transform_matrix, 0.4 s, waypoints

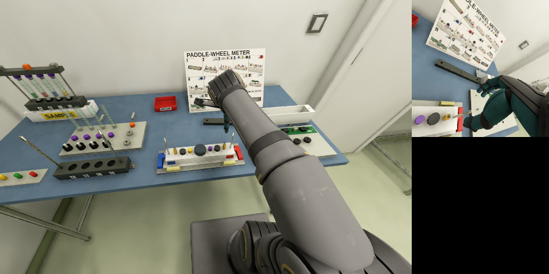R 398 17 174, 0 -1 -100, 79 -61 1, 54, tips 13 6 104, 20 72 105, 5 73 105. Base. Head -7 47. Camera 18 149 530, 68 -8 -73, -12 -99 0
matrix: 0.609 0.793 0.001 0.398 0.793 -0.609 -0.008 0.017 -0.006 0.005 -1.000 0.174; gripper: 0.054; thumb: 0.013 0.006 0.104; index: 0.020 0.072 0.105; middle: 0.005 0.073 0.105
base: 0.000 0.000 0.000
head: -0.119 0.822

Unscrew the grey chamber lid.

matrix: 0.802 0.598 0.002 0.392 0.598 -0.802 0.000 0.121 0.001 0.001 -1.000 0.159
head: -0.109 0.823
